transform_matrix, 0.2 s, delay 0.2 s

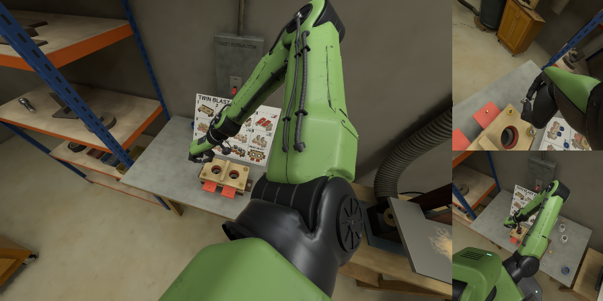R 408 -258 168, -1 0 -100, 77 64 -1, 1, tips 17 34 107, 19 57 108, 7 44 68, -10 41 60. Base. Head -49 52. Camera 100 -57 692, 41 -47 -78, -75 -66 0
matrix: -0.643 0.766 -0.006 0.408 0.766 0.643 -0.003 -0.258 0.002 -0.006 -1.000 0.168; gripper: 0.001; thumb: 0.017 0.034 0.107; index: 0.019 0.057 0.108; middle: 0.007 0.044 0.068; ring: -0.010 0.041 0.060
base: 0.000 0.000 0.000
head: -0.849 0.900

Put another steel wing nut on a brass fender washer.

matrix: -0.643 0.765 -0.002 0.409 0.765 0.643 0.001 -0.256 0.002 -0.001 -1.000 0.123; gripper: 0.000; thumb: 0.017 0.037 0.105; index: 0.019 0.054 0.107; middle: 0.007 0.044 0.067; ring: -0.010 0.041 0.061
